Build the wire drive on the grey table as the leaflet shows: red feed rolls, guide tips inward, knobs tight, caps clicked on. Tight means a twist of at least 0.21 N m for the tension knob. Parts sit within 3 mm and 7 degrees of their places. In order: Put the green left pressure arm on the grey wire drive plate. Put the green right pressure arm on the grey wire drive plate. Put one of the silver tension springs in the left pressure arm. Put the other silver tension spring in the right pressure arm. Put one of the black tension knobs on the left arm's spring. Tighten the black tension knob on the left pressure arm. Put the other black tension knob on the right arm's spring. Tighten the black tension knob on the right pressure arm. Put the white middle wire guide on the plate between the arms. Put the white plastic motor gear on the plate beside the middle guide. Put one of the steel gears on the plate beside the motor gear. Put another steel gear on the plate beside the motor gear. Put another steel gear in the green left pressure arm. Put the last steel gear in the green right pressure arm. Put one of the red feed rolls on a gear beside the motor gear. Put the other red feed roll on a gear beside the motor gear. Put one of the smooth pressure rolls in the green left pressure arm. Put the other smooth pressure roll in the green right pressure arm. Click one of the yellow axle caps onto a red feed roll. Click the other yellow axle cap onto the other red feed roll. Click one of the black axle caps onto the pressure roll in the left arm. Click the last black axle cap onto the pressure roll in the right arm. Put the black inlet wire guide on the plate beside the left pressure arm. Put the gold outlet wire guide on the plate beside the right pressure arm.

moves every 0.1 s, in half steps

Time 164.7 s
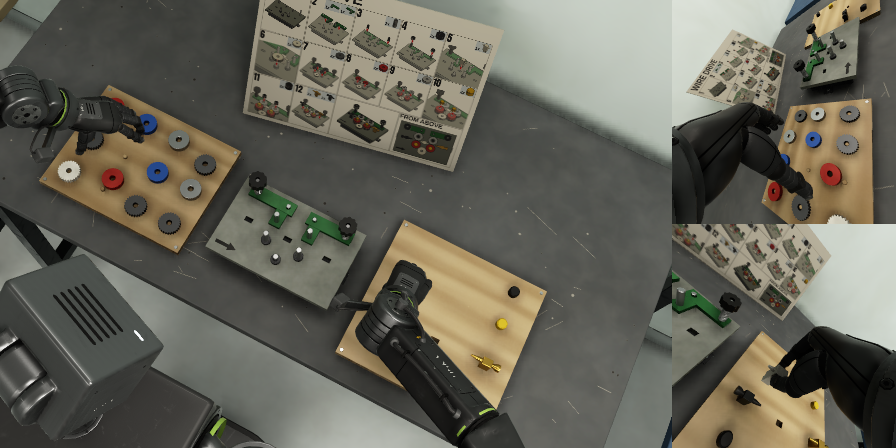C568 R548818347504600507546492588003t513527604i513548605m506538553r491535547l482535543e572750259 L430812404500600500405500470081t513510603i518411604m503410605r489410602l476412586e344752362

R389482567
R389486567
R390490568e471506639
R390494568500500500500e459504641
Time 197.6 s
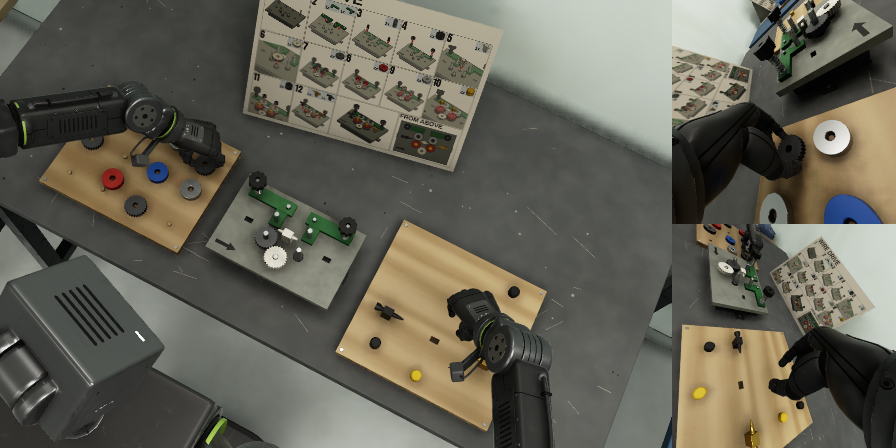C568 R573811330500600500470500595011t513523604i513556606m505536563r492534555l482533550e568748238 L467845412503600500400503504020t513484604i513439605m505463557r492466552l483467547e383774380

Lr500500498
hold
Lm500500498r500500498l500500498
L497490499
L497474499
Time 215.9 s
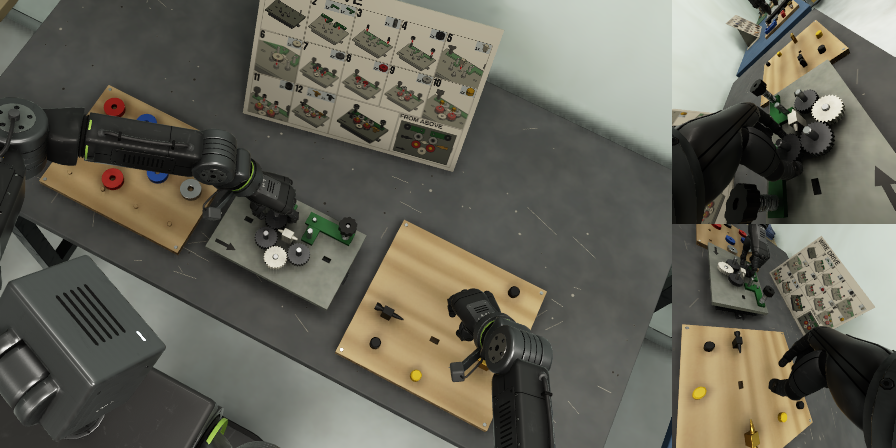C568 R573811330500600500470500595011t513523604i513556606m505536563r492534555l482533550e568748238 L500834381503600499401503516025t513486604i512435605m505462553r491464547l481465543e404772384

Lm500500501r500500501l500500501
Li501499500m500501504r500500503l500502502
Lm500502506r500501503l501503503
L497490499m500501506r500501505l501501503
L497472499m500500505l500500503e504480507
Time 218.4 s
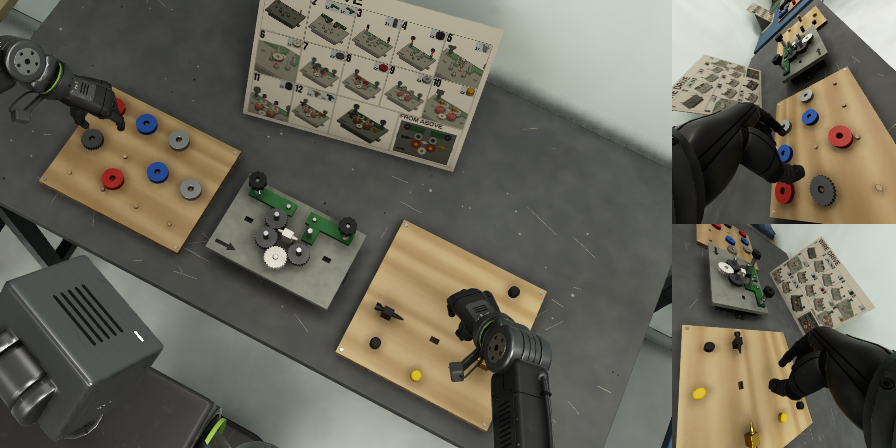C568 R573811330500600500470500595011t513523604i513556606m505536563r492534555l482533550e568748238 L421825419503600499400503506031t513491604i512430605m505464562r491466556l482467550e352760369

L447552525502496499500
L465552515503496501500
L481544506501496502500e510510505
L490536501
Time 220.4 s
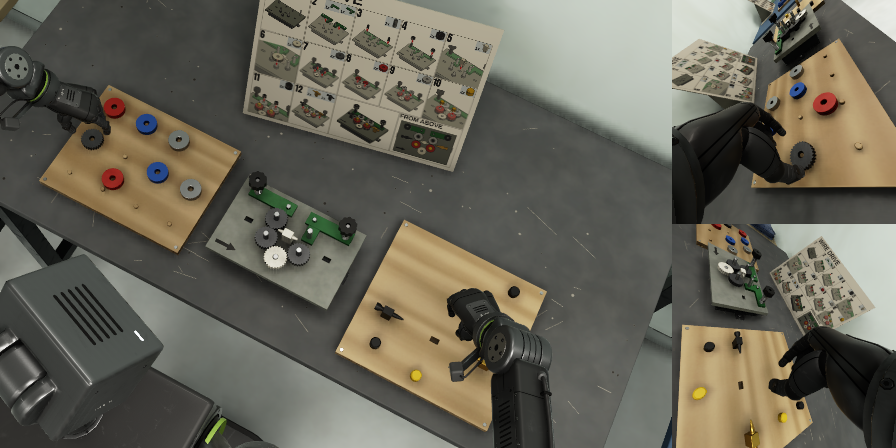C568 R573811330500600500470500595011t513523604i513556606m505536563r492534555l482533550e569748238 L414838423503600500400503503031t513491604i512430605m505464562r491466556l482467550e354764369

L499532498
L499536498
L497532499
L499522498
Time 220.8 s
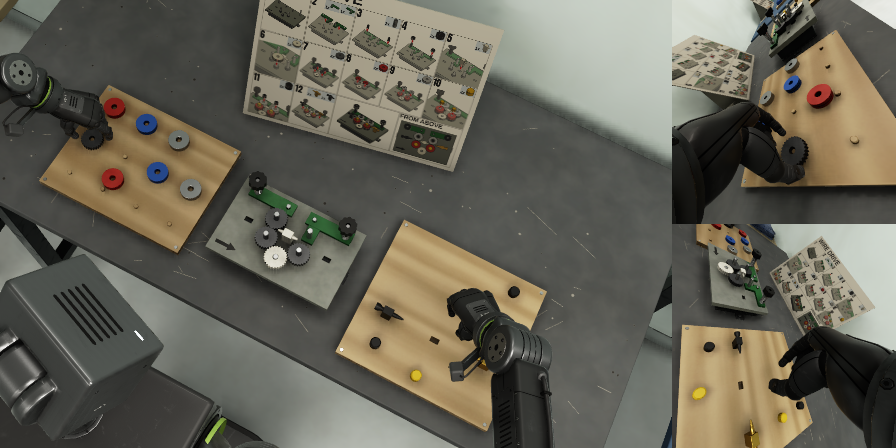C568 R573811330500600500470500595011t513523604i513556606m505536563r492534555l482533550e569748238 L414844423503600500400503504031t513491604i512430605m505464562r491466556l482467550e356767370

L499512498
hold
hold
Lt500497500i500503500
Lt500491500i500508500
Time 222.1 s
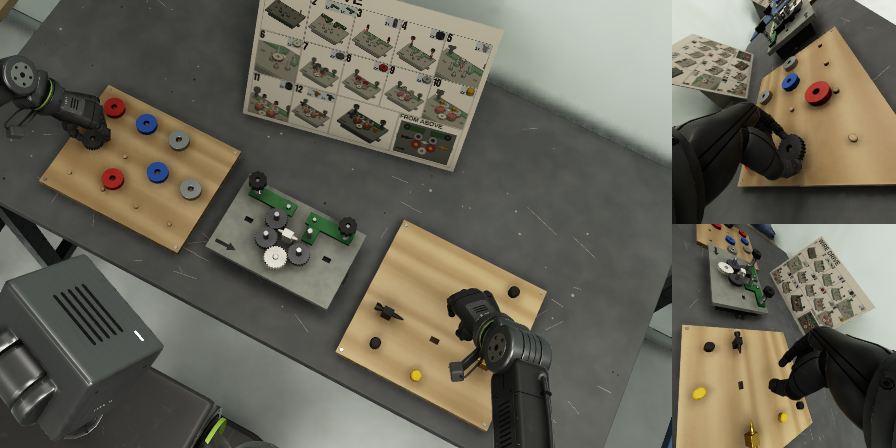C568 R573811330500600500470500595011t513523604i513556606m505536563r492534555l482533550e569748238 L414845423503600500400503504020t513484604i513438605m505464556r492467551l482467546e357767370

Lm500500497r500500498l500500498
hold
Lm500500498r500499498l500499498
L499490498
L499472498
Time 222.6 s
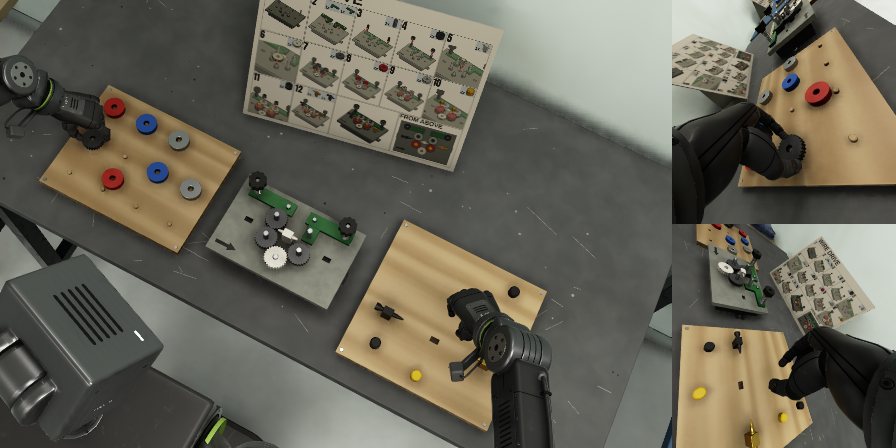C568 R573811330500600500470500595011t513523604i513556606m505536563r492534555l482533550e569748238 L414844423503600500400503504020t513484604i513438605m505464554r492466549l482466544e357767370

L508446493500502500500m500499499r500499499l500499499
L525420486500506500500
L548408474500510500500
L572410463500514500500
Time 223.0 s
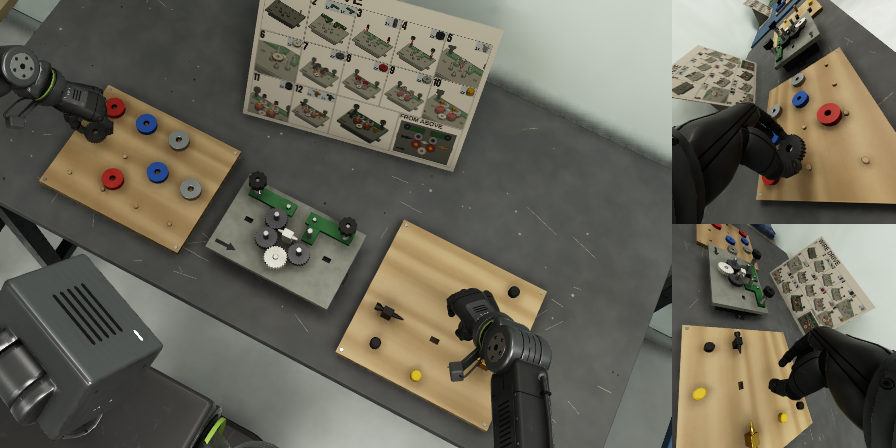C568 R573811330500600500470500595011t513523604i513556606m505536563r492534555l482533550e569748238 L418834421502600500400502506021t513484604i513438605m505463553r492465548l482465543e354763369

L592424454500514500500r500499499e514474519
L607438447500514500500e527484525
L614452443499514498500e537490530
L617462440499514498500
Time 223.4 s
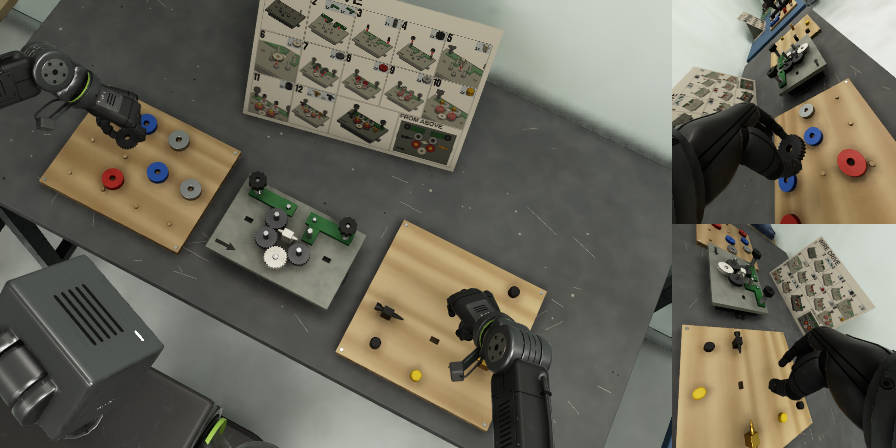C568 R573811330500600500470500595011t513523604i513556606m505536563r492534555l482533550e569748238 L437822412502600500401502515021t513484604i513438605m505463553r492464547l482465543e357760372

L619470439499514498500
L621476439500514500500
L621480439500514500500
L621484439499514498500
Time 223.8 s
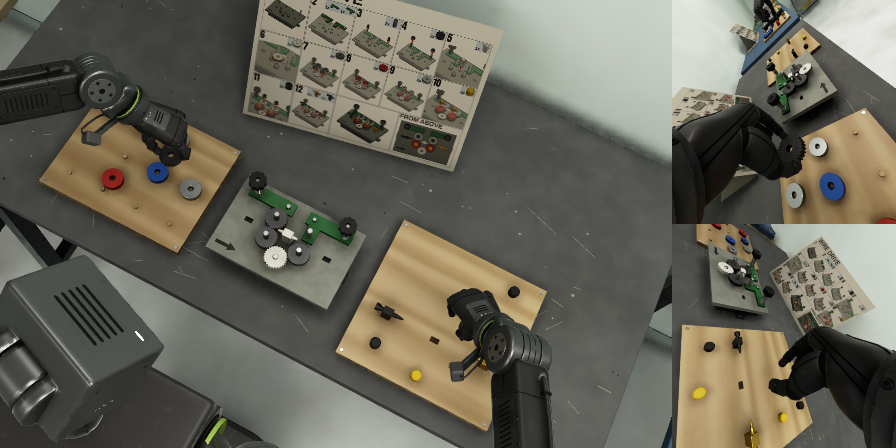C568 R573811330500600500470500595011t513523604i513556606m505536563r492534555l482533550e568748238 L457818402502600500403502523021t513483604i513438605m505463553r492464547l482465543e367761378

L621488439499514498500e589506537
L623490438499514498500
L621492439500512500500
L621494437500512500500
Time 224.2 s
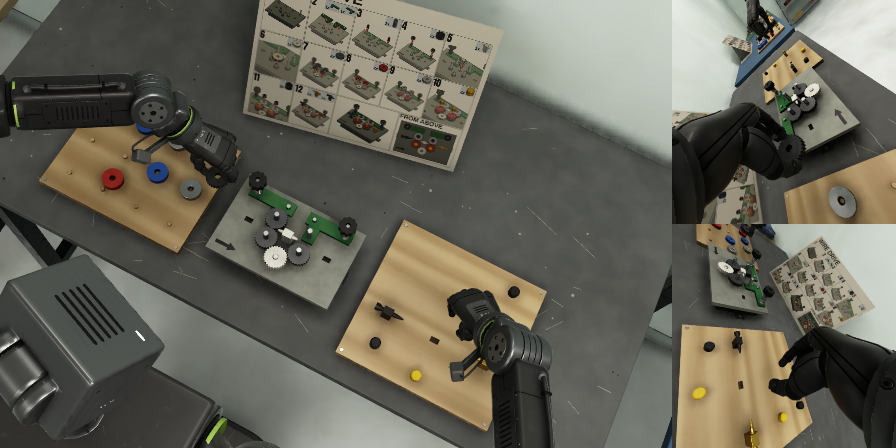C568 R573811330500600500470500595011t513523604i513556606m505536563r492534555l482533550e568748238 L477817392502600499405502530021t513483604i513438605m505463553r492464547l482465543e382762384

L621494439501514497500
L619496439501514497500e615506512
L614498443501514497500e615504506
L606502445499512498500e611506499
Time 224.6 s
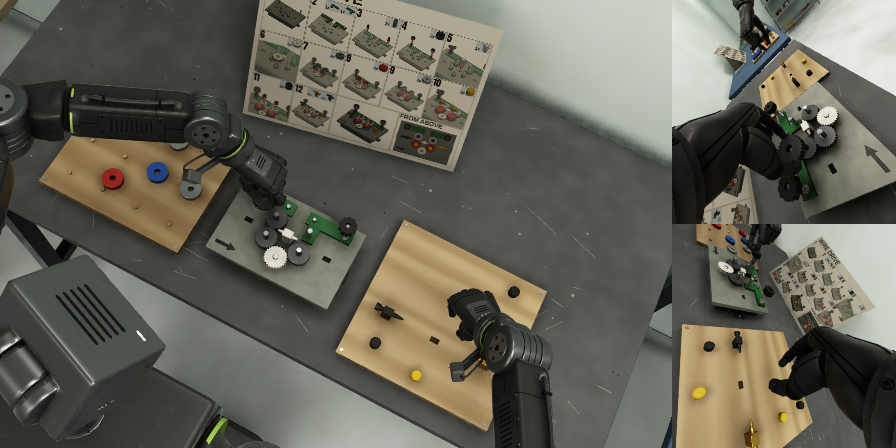C568 R573811330500600500470500595011t513523604i513556606m505536563r492534555l482533550e568748238 L497817383502600499408502538021t513483604i513438605m505463553r492464547l482465543e400763386

L596506451499514498500e602512491
L583508457499514498500e590512486
L568512464501514497500
L552518473501512497500
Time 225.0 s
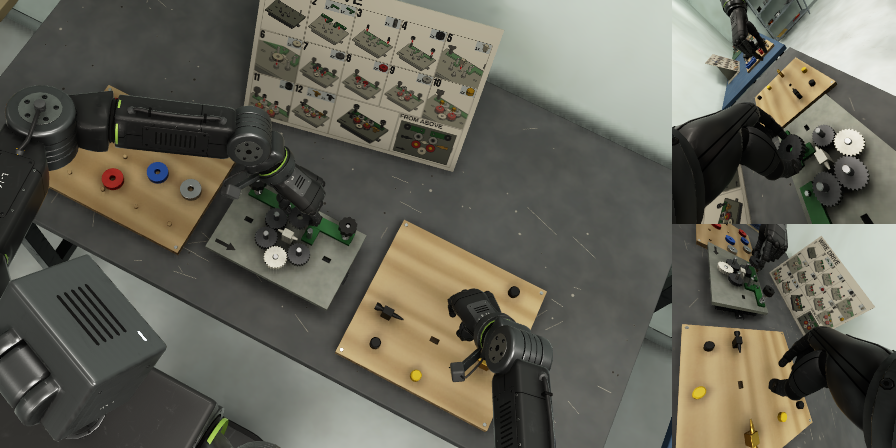C568 R573811330500600500470500595011t513523604i513556606m505536563r492534555l482533550e568748238 L511819376502600499411502545021t513483604i513438605m505463553r492464547l482465543e416765385

L534522481502510499500
L517522488
L505518494
L499514498
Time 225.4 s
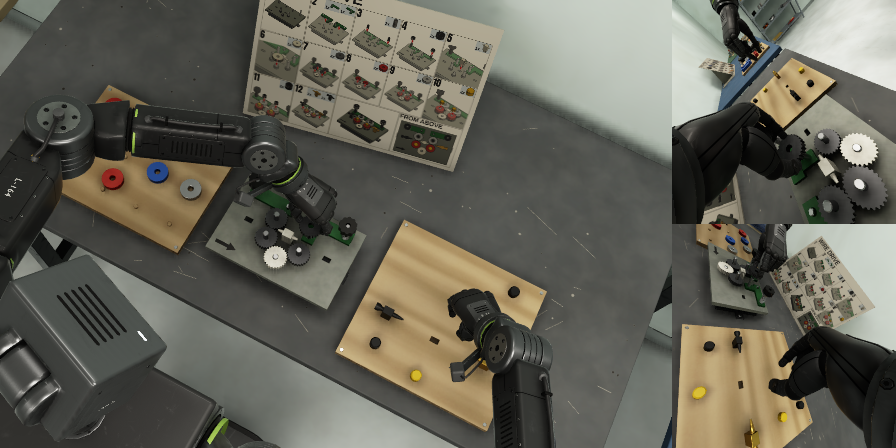C568 R573811330500600500470500595011t513523604i513556606m505536563r492534555l482533550e568748238 L515823374502600499412502548021t513483604i513438605m505463553r492464547l482465543e422767383

L497508499
hold
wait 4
L496498499
L494498500
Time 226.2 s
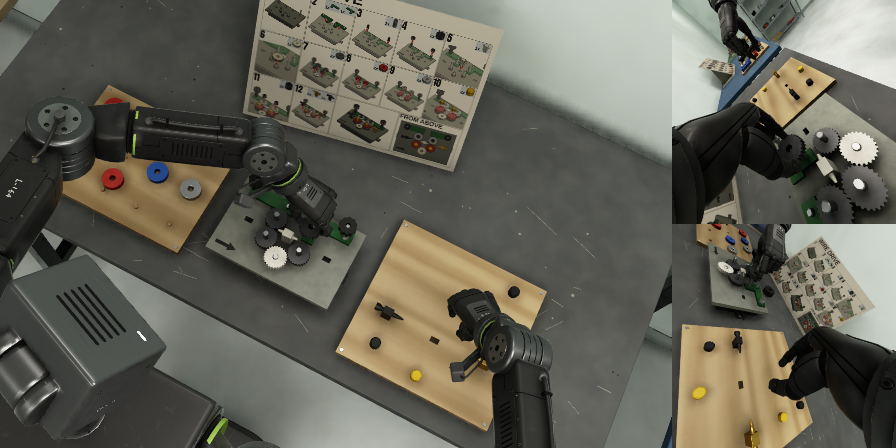C568 R573811330500600500470500595011t513523604i513556606m505536563r492534555l482533550e568748238 L515824374502600499412502548021t513483604i513438605m505463553r492464547l482465543e422768382

hold
hold
hold
hold
L497502499499500498500
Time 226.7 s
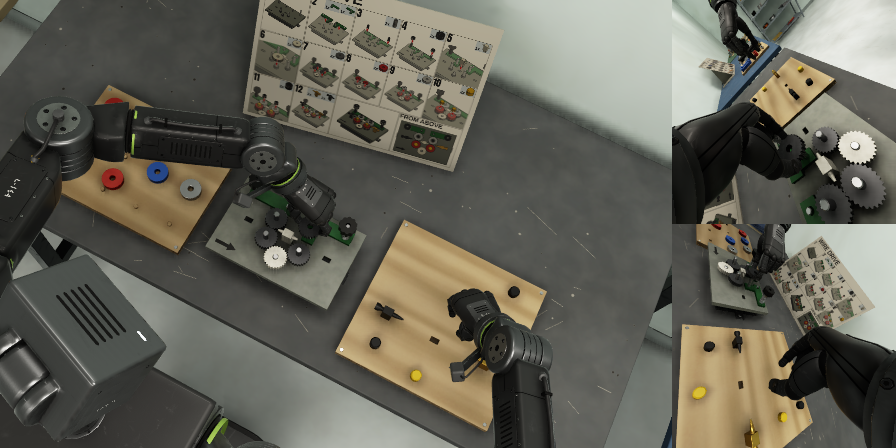C568 R573811330500600500470500595011t513523604i513556606m505536563r492534555l482533550e568748238 L515824374502600499412502548021t513483604i513438605m505463553r492464547l482465543e421768382

L497504499
L496508499
L496510501
L496512501
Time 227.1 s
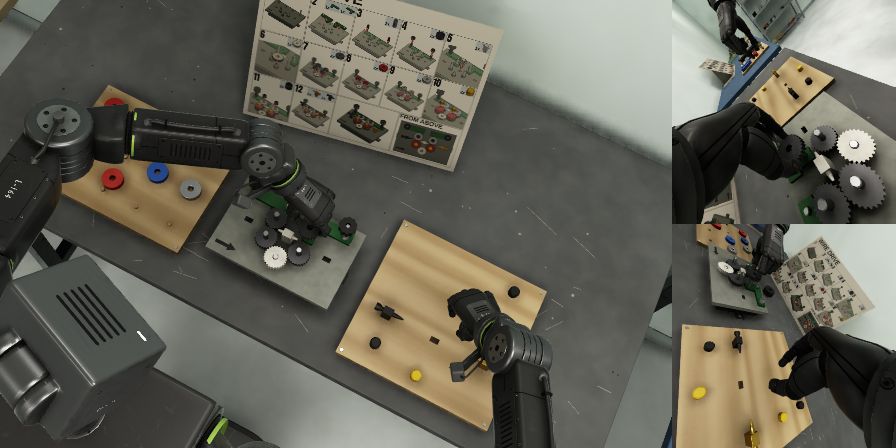C568 R573811330500600500470500595011t513523604i513556606m505536563r492534555l482533550e568748238 L515825374503600499412503548021t513483604i513438605m505463553r492464547l482465543e421769382

L497512499
L497512499
L497512497
L497514499
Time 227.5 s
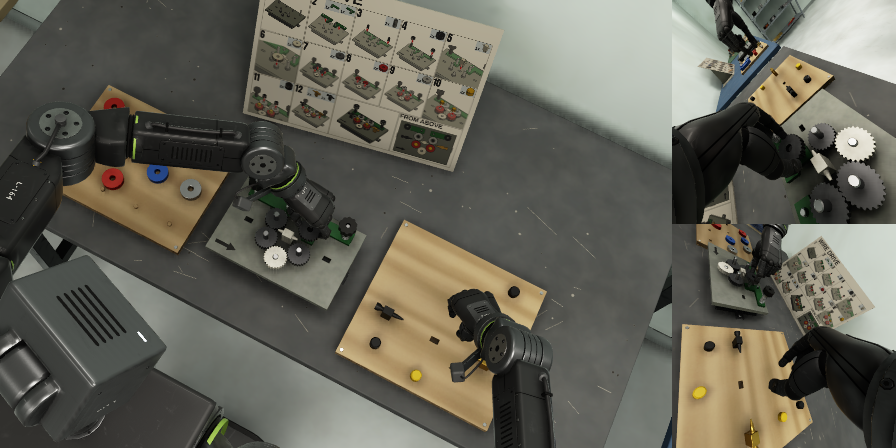C568 R573811330500600500470500595011t513523604i513556606m505536563r492534555l482533550e568748238 L515828374503600499412503548020t513483604i513438605m505463553r492464547l482465543e422770382

L497514499t500488498
L497512499
L497512499
L497512499
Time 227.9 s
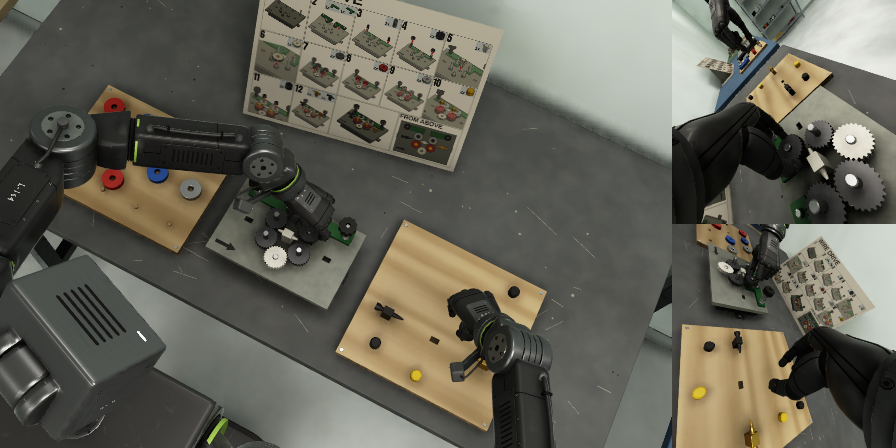C568 R573811330500600500470500595011t513523604i513556606m505536563r492534555l482533550e568748238 L515830374503600499412503548020t513483604i513438605m505463553r492464547l482465543e422772381

L496512499
L496512499
L496512499
L497512499
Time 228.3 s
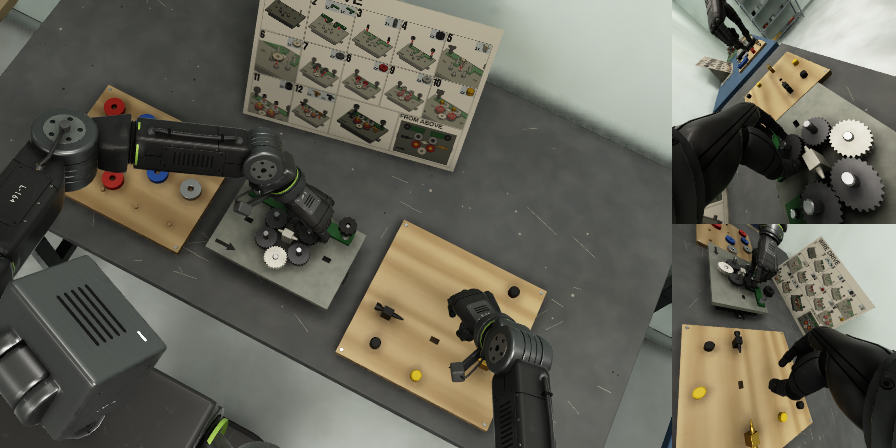C568 R573811330500600500470500595011t513523604i513556606m505536563r492534555l482533550e568748238 L515832374503600499412503548020t513483604i513438605m505463553r492464547l482465543e422773381

L497512499
hold
hold
hold
Lt499490498i501510498
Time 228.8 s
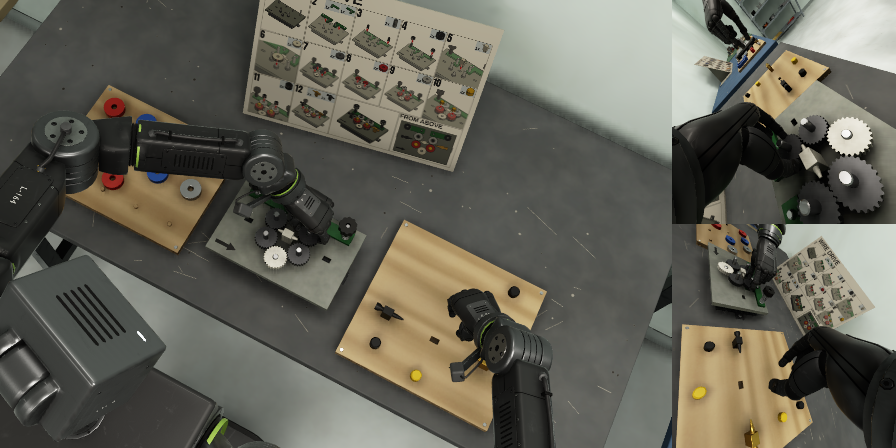C568 R573811330500600500470500595011t513523604i513556606m505536563r492534555l482533550e568748238 L515834374503600499412503548020t513483605i513438605m505463553r492464547l482465543e422774380

Lt500497500i501503500
Lt500501500i500499500
Lt500501500i500499500
Lt500502500i500498500
Lt500502500i500498500
L497500499t500504500i500497500
Lm500501503r500500501l500501502
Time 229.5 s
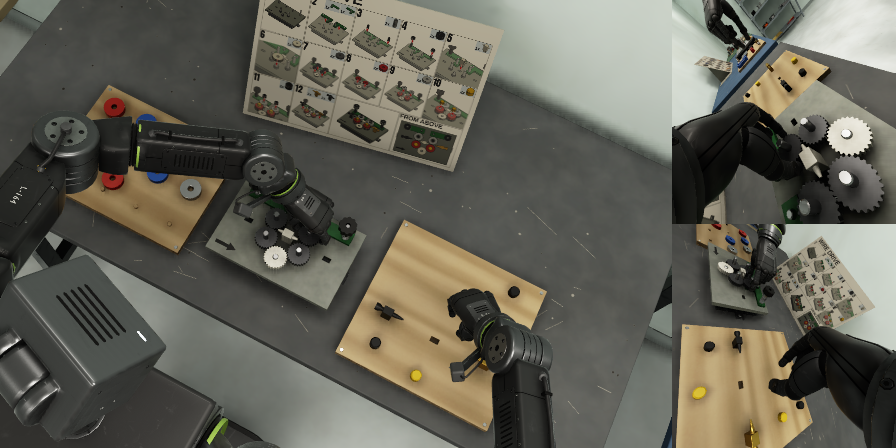C568 R573811330500600500470500595011t513523604i513556606m505536563r492534555l482533550e568748238 L515834374503600499412503548026t512487605i513434606m505463553r492464547l482465543e422774380

Lt500502500m500500505r500501503l500501503
Lm500500505r500503504l501502505
L497496499m500500505r500501505
L497480499m500500504l500500502
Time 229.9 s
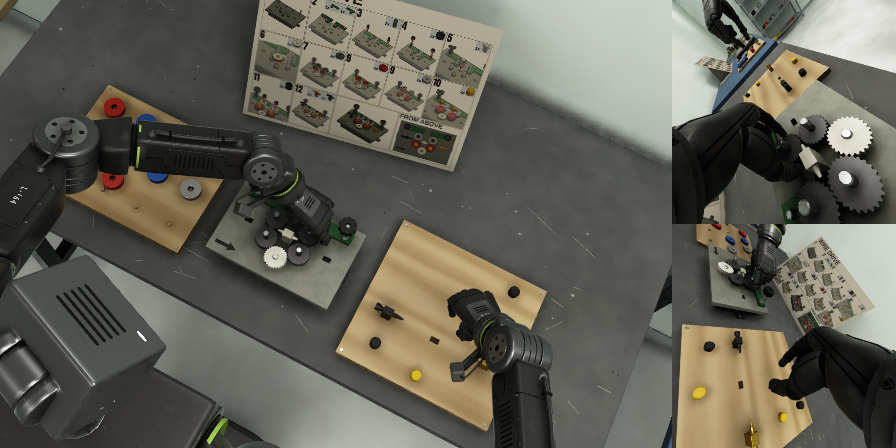C568 R573811330500600500470500595011t513523604i513556606m505536563r492534555l482533550e568748238 L515834374503600499412503548028t512489605i513433606m505463559r492467552l482467547e422774380

L494462500t500502500i500498500m500500503r500499503l500500501
L480436504500496500500r500500502l500500501e479462519
L463422510500492500500m500500501l500500501e458452526
L431430520498488501500r500500501l500500501e427454529
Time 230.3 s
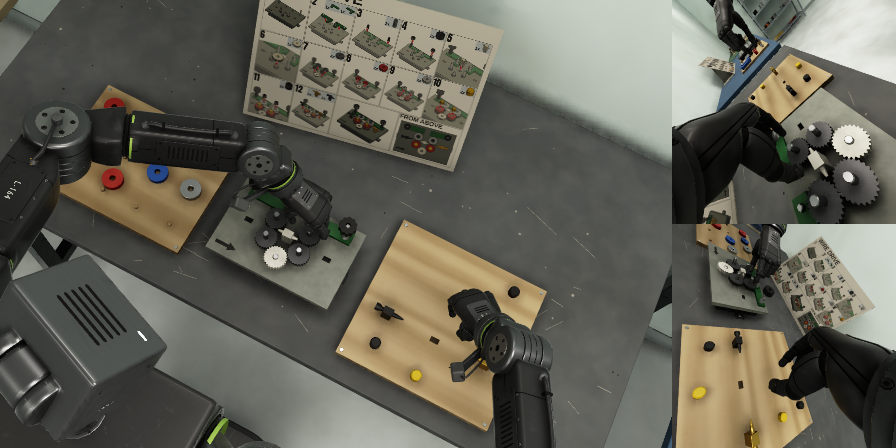C568 R573811330500600500470500595011t513523604i513556606m505536563r492534555l482533550e568748238 L513826375503600499412503547031t512490605i513431606m505463562r492466555l482467549e419769383

L402450529498486501500e403466524
L381472535498486501500e381478516
L372484538500486500500e374484506
L370494539500486500500e375486497
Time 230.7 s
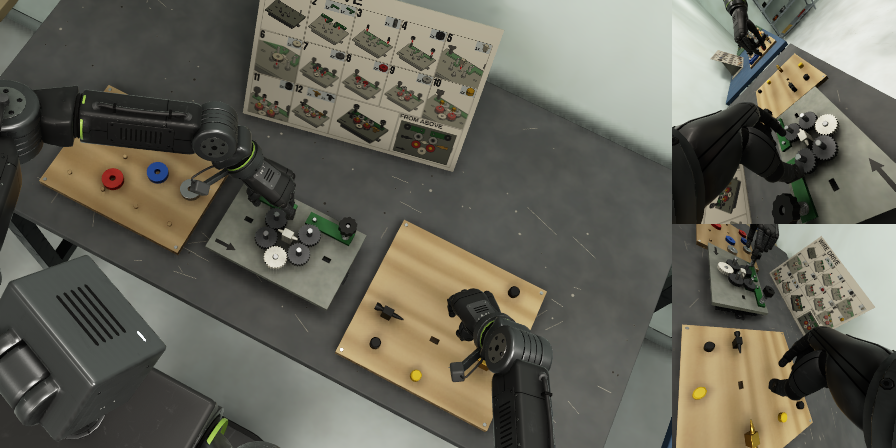C568 R573811330500600500470500595011t513523604i513556606m505536563r492534555l482533550e568748238 L496819380503600499408503539031t512491605i513431606m505463562r492466555l482467549e401764386

L370500539498484501500
L370504539498484501500
L370506539499486503500
L370506539501486502500
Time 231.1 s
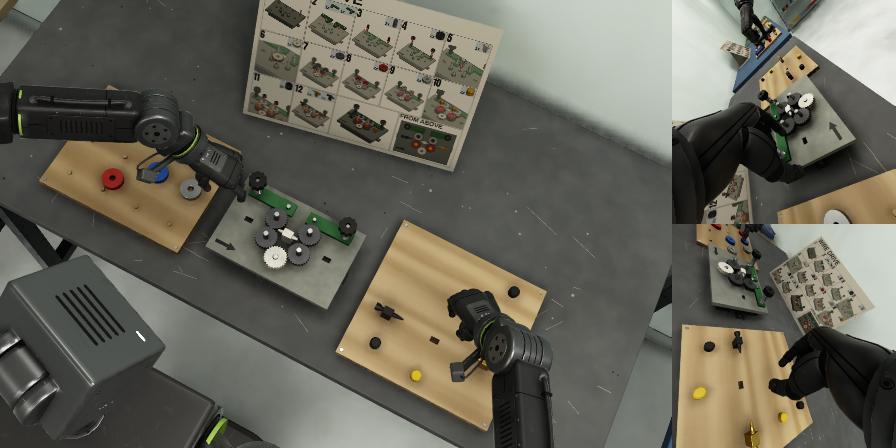C568 R573811330500600500470500595011t513523604i513556606m505536563r492534555l482533550e568748238 L475819387504600499405504531031t512491605i513431606m505463562r492466555l482467549e380762383

L370508539499486503500
L370512539498484501500
L372516538498486501500e410486453
L374520538500486500500e418480453
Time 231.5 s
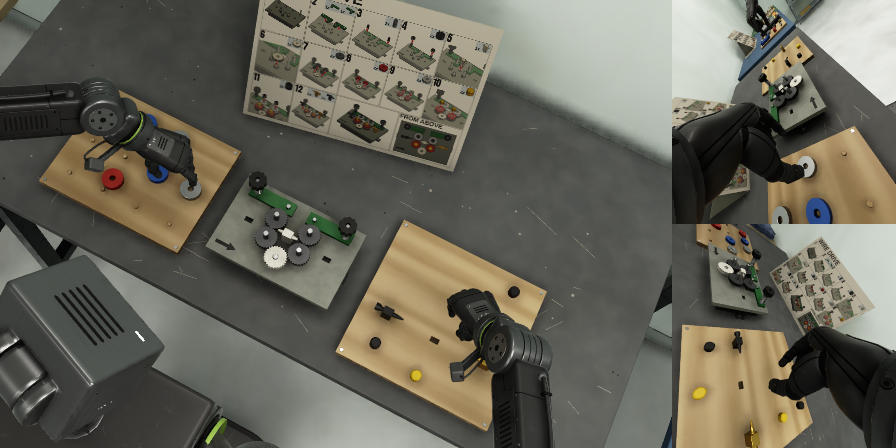C568 R573811330500600500470500595011t513523604i513556606m505536563r492534555l482533550e568748238 L454821394504600499403504523031t512491605i513431606m505463562r492466555l482467549e363761376

L379524536501486502500e429484453
L389528535501484502500e440490456
L400534529501484502500e455494464
L416538527501486502500
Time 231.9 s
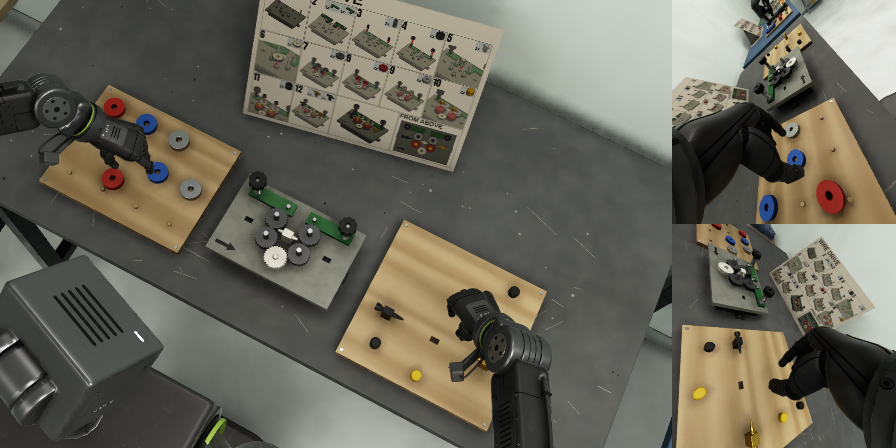C568 R573811330500600500470500595011t513523604i513556606m505536563r492534555l482533550e568748238 L435825400503600500401503514031t512491605i513431606m505463562r492466555l482467549e352759368

L433542519501486502500
L452546513500486500500
L469544508500486500500
L484538503500490500500
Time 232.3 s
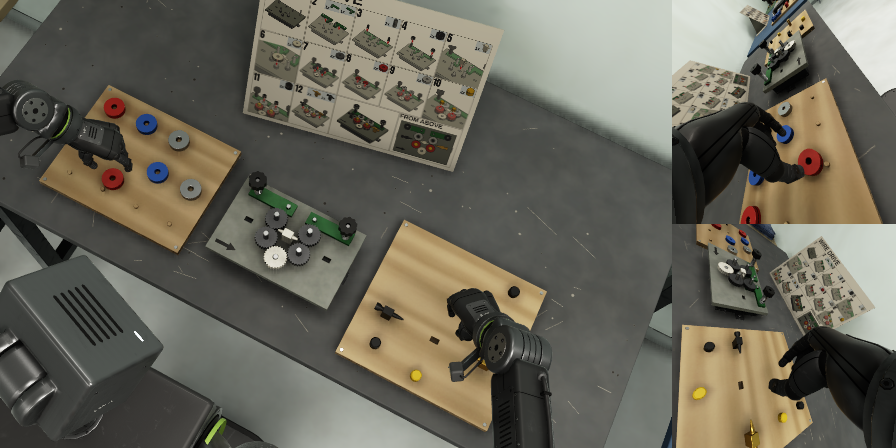C568 R573811330500600500470500595011t513523604i513556606m505536563r492534555l482533550e569748238 L426833403503600500400503506031t512491605i513431606m505463562r492466555l482467549e349759365

L492528501
L497520499
L499512498
L499506498
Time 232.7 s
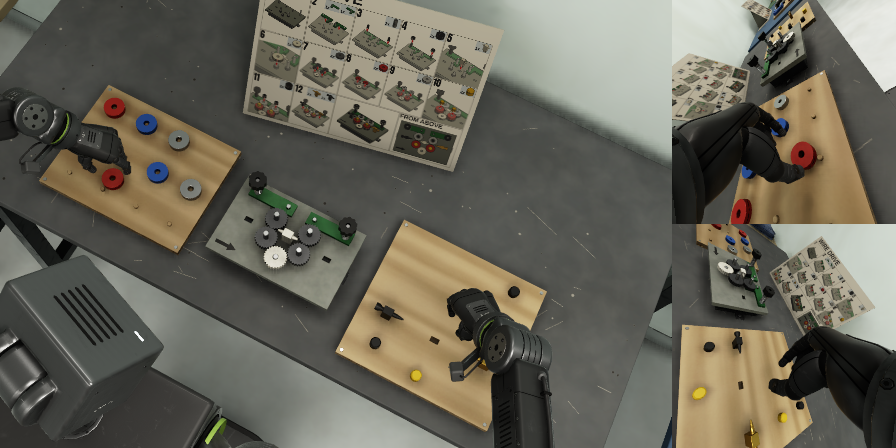C568 R573811330500600500470500595011t513523604i513556606m505536563r492534555l482533550e569748238 L425837403503600500400503504031t512491605i513431606m505463562r492466555l482467549e349760365

hold
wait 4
L501500497
hold
hold
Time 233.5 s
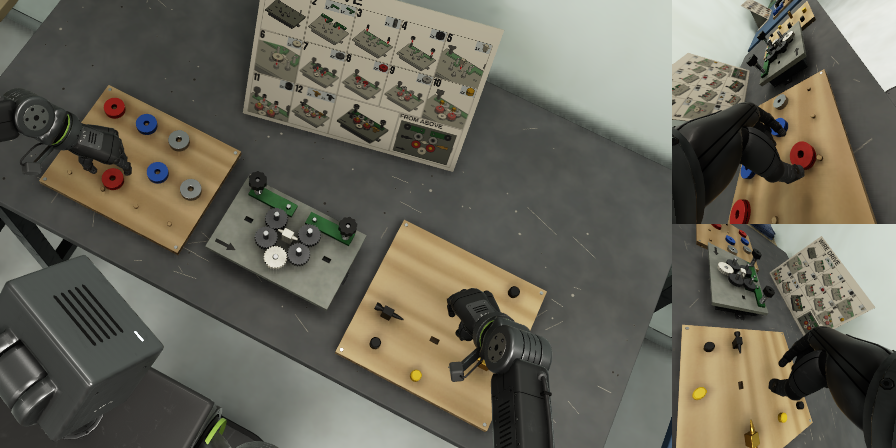C568 R573811330500600500470500595011t513523604i513556606m505536563r492534555l482533550e569748238 L426837403503600500400503504031t512491605i513431606m505463562r492466555l482467549e349761366

hold
L499508498
L497520499
L497532499
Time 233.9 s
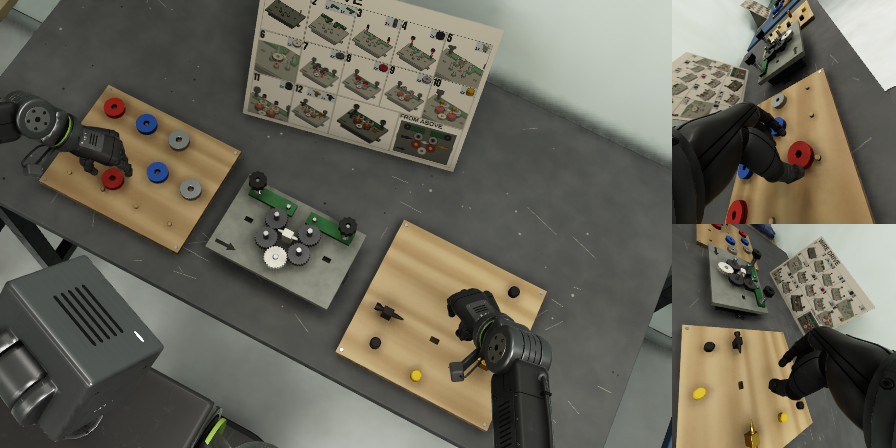C568 R573811330500600500470500595011t513523604i513556606m505536563r492534555l482533550e569748238 L426839403503600500400503504031t512491605i513431606m505463562r492466555l482467549e350761366

L497536499
L499532498
L499522498
L499512498
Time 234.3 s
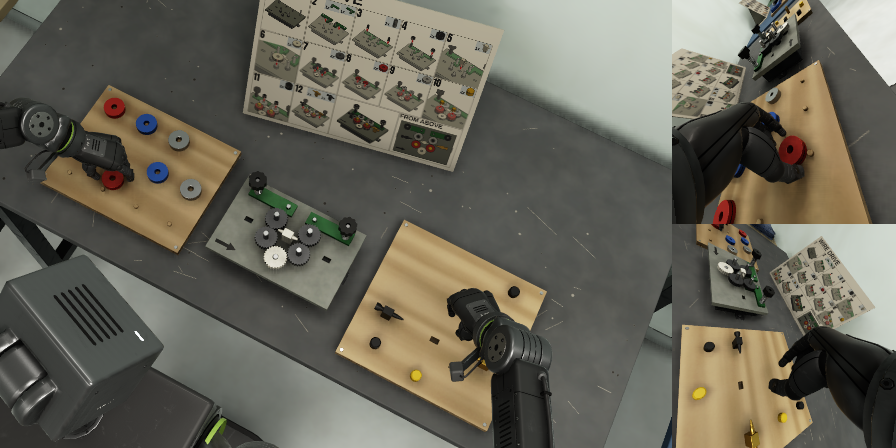C568 R573811330500600500470500595011t513523604i513556606m505536563r492534555l482533550e569748238 L426844403503600500400503504031t512491605i513431606m505463562r492466555l482467549e351764366

hold
hold
Lt500497500i500503500
Lt500492500i500508500
Lt500498500i500502500
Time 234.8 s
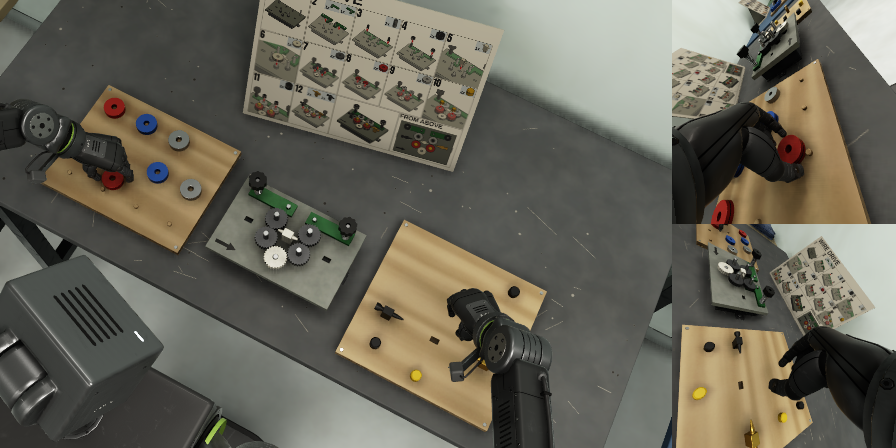C568 R573811330500600500470500595011t513523604i513556606m505536563r492534555l482533550e569748238 L426845403503600500400503504027t512488605i513434606m505463562r492466555l482467549e351764367

Lt501493499i501506499m500500499r500500499
Lt501487498i501511498m500500497r500500497l501500498
Lt501485497i501514497
Lm500500497r500500498
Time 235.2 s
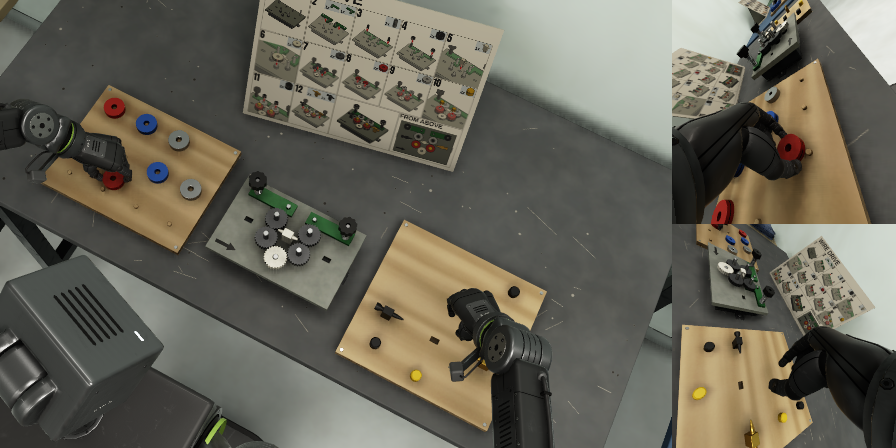C568 R573811330500600500470500595011t513523604i513556606m505536563r492534555l482533550e569748238 L426845403503600500400503504020t513483604i513438605m505463559r492466553l483467548e351764367

Lt501486497i502513497m500500497r500500498l500500498
Lr500500498
Lm500500497r500500498l500500498
Lr500500498l500499498
hold
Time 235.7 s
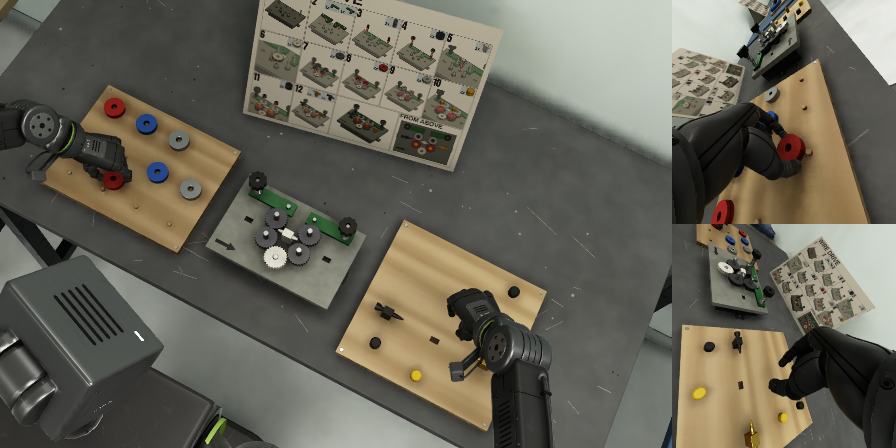C568 R573811330500600500470500595011t513523604i513556606m505536563r492534555l482533550e569748238 L426845403503600500400503504020t513483604i514438605m505463555r492466550l482466545e351764367

Lm500500498r500499498l500499498
L499488498
L499470498
L505442496500502500500m500499499r499499499l500499499
